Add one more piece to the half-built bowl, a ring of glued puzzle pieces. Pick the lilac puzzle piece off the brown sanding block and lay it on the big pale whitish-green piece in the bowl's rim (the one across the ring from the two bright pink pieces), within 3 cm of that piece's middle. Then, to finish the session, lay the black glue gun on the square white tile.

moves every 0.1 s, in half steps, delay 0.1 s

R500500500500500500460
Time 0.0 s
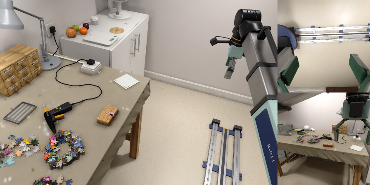C539 R604623445499600500535501594096e602574422

R490504499500500500460
R477508499500500500460
R449518498502502501460
R420526497502504501479
R392534493502506504500
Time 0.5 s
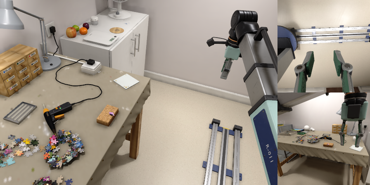C539 R599625445499600500536500593035e599575422

R373538490502506504500
R360540489502506504500
R352542490502506504500
R349544490502508504500
R352544490503508505500
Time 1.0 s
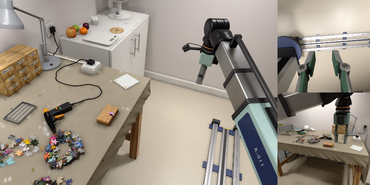C539 R573633443497600501539500592034e579582419

R356544488503508505500
R356546488502508507500
R356546488502508507500
R355546490503508508500
R355544490505508507500
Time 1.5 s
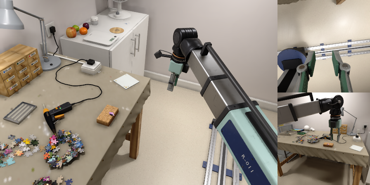C539 R543642441494600503545500589034e556590416

R355542492503508505500
R356544491503508505500
R356544491502508507500
R359548488502508507500
R362552488503508505500
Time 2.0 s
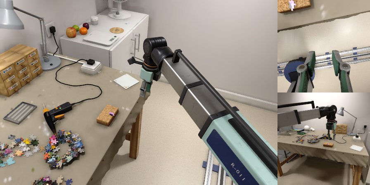C539 R514651439490599506550500587034e532597414

R363556486503508505500
R363562486503506505500
R372564488502506504500
R386566490502506504500
R410558493
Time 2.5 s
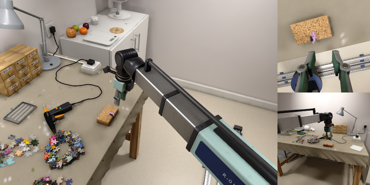C539 R487663436488599508554500584034e509608412

R436548494
R460532497500502503500
R480516498
hold
hold
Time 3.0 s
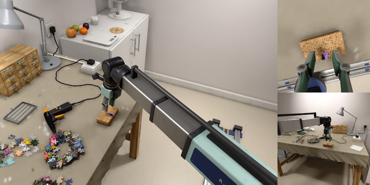C539 R476671435487599509556500583034e498615411

hold
R506510500500504500500
R513520501500508500500
R516530500500512500500
R516532500500514500500
R513532501
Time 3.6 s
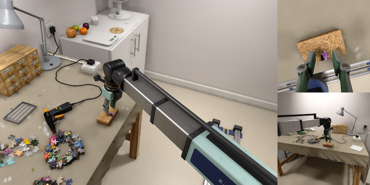C539 R477674435487599509560501580034e499618411

R509528502
R506522502
R502516501
hold
hold
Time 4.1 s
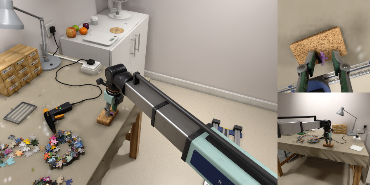C539 R479679436487599510562501578034e500622411

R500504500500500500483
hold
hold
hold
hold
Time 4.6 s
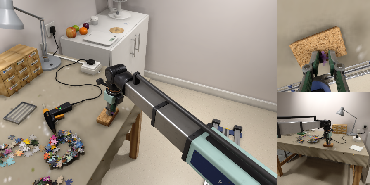C539 R479679436487599510562501578019e500622411

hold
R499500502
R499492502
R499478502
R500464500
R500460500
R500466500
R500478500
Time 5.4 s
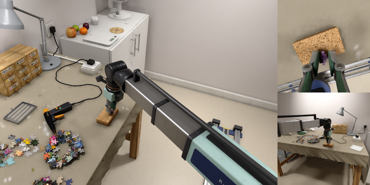C539 R479674436487599510562501578019e500618411

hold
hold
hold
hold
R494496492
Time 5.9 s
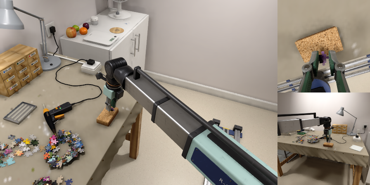C539 R479672436487599510562501578020e500616411

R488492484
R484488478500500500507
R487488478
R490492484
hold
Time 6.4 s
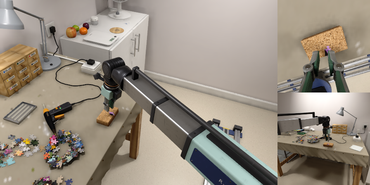C539 R477670433487599510562500578017e499615408

hold
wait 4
R503510508500498500517
R510522516500496500500
R513534522500494500500
R513540522500494500500
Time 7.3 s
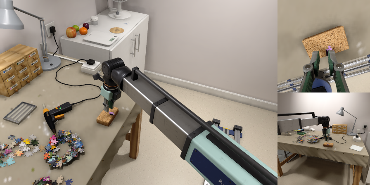C539 R477671433487599510562501579020e499615408

R511540515
R508536509
R505528504
R502520501
hold
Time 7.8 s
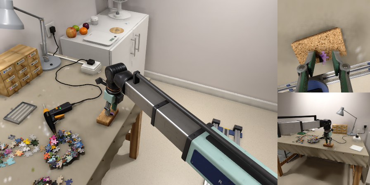C539 R478678436487599509560501580034e500622411

hold
hold
R500506500500500500490
R500506500500500500490
R500506500500500500490
R500506500500500500486
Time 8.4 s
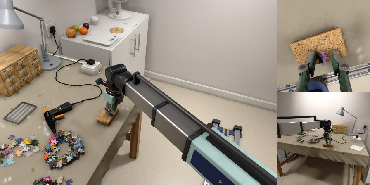C539 R479679436486599509560501580026e500622411

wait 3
R500506500500500500497
hold
hold
R500500500
R500492500
R499478502
R499464502
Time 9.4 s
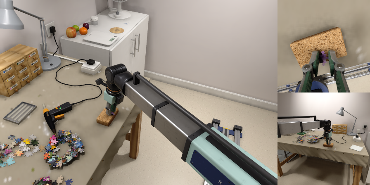C539 R479679436487599509560501580019e501622411

R500460500
R500466500
R500478500
hold
hold
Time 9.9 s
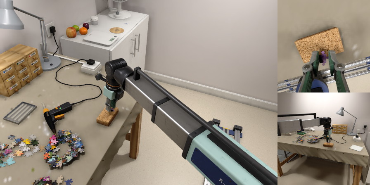C539 R478672436486599509560500580019e500616411

hold
hold
R492498488500498500500
R483494471500494500500
R467490447500490500500
R454488425500484500500
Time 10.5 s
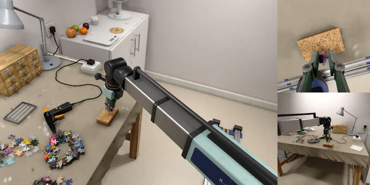C539 R477671434486599509559501581019e500616410

R438488403500478500500
R432490390500474500500
R427494383500470500500
R426500382500468500500
R427502380500468500500
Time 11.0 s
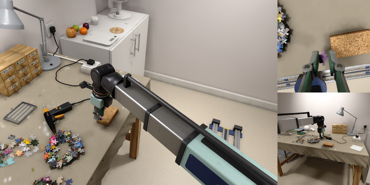C539 R466669416485599507546500589019e491614394

R428504379500468500500
R430504377499470502500
R430506383499474502500
R433510391499480502500
R441516403500486500500
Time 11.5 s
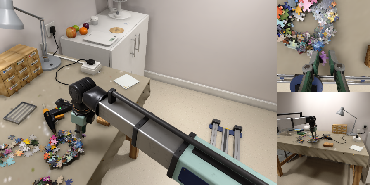C539 R452670391484599504526500597019e480614374

R452528421
R465540440
R479546460
R489546477
R495540488
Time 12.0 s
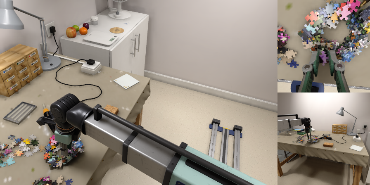C539 R442676376484599504520500598019e472619361

R497530495
hold
R500508500
hold
hold
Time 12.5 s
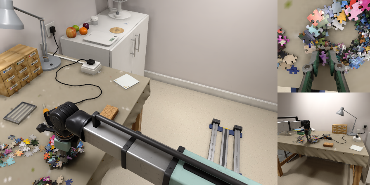C539 R442681374484599503520500598019e471624360

hold
R500500500500500500514
hold
hold
hold
hold
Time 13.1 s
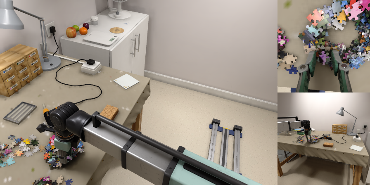C539 R442681374484599503520500598033e471624360

hold
R502486501500500500534
R499470504498498499500
R497448519498492499500
R491436537500482497500
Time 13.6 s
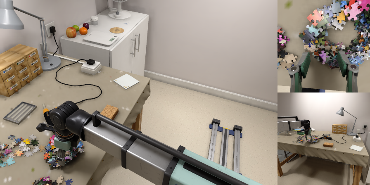C539 R442680374484599503520500598066e471623360

R482438569501470496500
R475452595502462494500
R467470610502456494500
R466486614502454491500
R465494610502452491500
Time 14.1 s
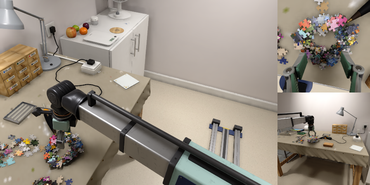C539 R438669388486599501501499600067e466614373

R466496608502452491500
R466498606502452494500
R466496606502454494500
R466496606504454493500
R464496607502454491500
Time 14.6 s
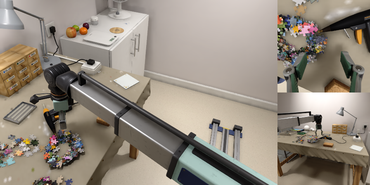C539 R431668410492600498467499595067e455612395

R466498611502454491500
R465504613504454493500
R467512607502458494500
R471520597502464494500
R477524575501472496500
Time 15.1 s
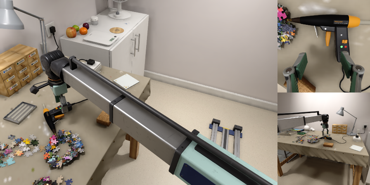C539 R424668432498600499439500579067e444612416

R482522554503482497500
R489516530501490498500
hold
R499502504
hold
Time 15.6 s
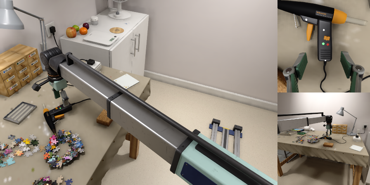C539 R420672443500600499429501570067e438615426

hold
R502510504
R503522505
R505540507500498500500
R505552507
R503558505
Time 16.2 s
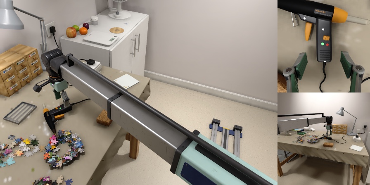C539 R421675444500600499429501570067e439618427

R502556504
R500544503
R500530500
R500518500
hold
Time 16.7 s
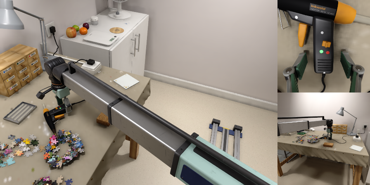C539 R421685445500600499428501570067e439627428

hold
hold
R500500500500500500460
R500500500500500500460
R500500500500500500460
R500500500500500500460
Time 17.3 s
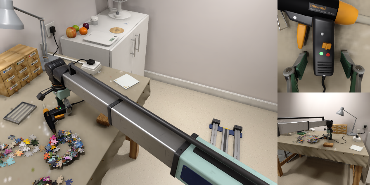C539 R421686445500600499428501570064e439628428

R500500500500500500474
hold
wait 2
R500490500
R500478500
R500458500
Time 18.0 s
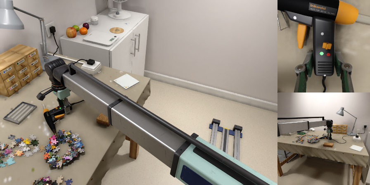C539 R421685445500600499428501570039e439628428

R500444500
R500442500
R500450500
R500466500
hold
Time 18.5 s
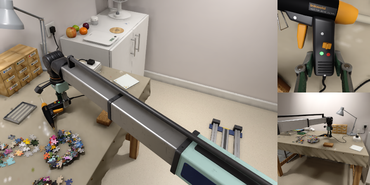C539 R421676445500600499428501570039e439619428

hold
hold
hold
R509494511499498502500
R523490525499494502500
R544484550499488502500
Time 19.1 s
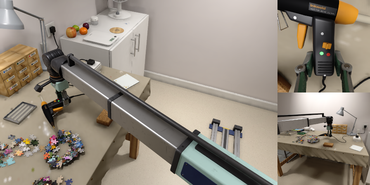C539 R422674446500600499428501569039e439618428

R563480568499482502500
R577478589500474500500
R587480603500470500500
R594486612500466500500
R597492614500464500500
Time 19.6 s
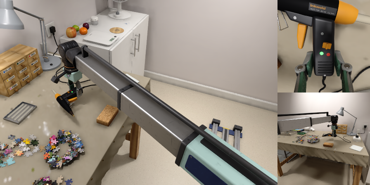C539 R435671461500600499418500557039e450615441

R600494617500462500500
R601496621500460500500
R599498621500460500500
R597500620500462500500
R594498617500462500500
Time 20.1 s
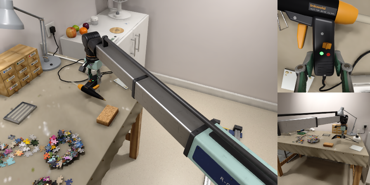C539 R455670486500600499406500533039e467614463

R594496617500464500500
R595496616500466500500
R594498614500468500500
R588508606500474500500
R580518594500480500500
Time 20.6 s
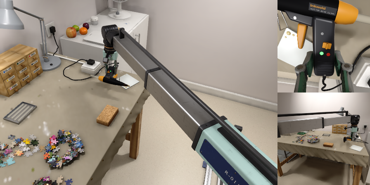C539 R474670509500600499400500509039e484614485

R564538575
R549550556
R532556536
R518554521
R509542508
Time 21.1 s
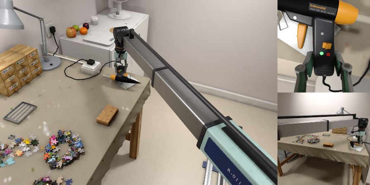C539 R485679523500600499400500503039e495620499

R504530501
hold
hold
hold
hold
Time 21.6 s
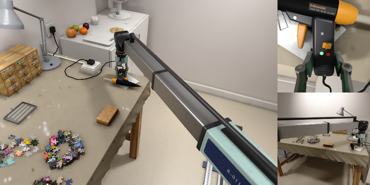C539 R485684523500600499400500503039e496626500

R500500500500500500535
hold
hold
hold
hold
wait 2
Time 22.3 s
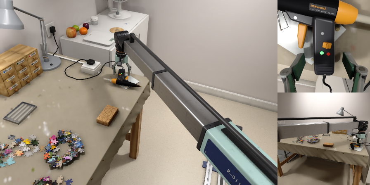C539 R485684523500600499400500503074e496626500

hold
R500484500
R500464500
R500430500
R498404499
R498384499
R498384499
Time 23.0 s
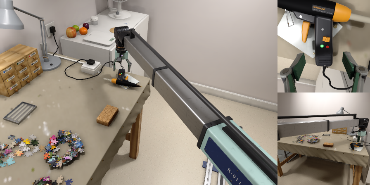C539 R485675523500600499400500503074e496618500

R499402502
R500430503
R500460503
R502482501
hold
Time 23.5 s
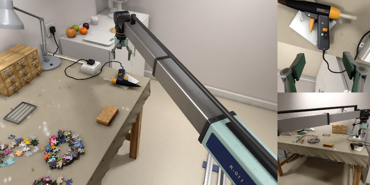C539 R485657523500600499400500503074e496602500

hold
hold
hold
hold
hold
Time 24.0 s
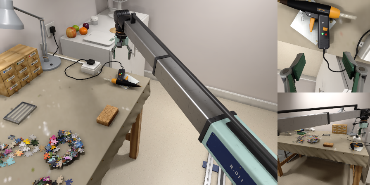C539 R485656523500600499400500503074e496601500

hold
hold
hold
hold
hold
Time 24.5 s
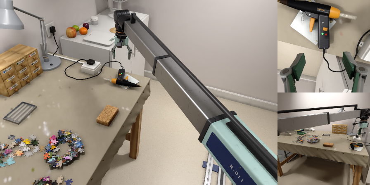C539 R485656523500600499400500503074e496601500

done
